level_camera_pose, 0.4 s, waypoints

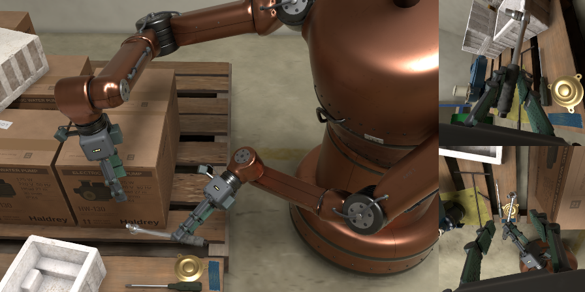R -250 802 675, 16 99 -5, -18 8 98, 75. L -106 985 646, -68 41 -61, 20 90 38, 25. Camera 1172, 0 71 71, 100 1 0
R437700419516599495482508598075 L474746411432541439520590538025

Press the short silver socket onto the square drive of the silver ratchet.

R438698419516599496482507598129 L471749413438561451520573566000
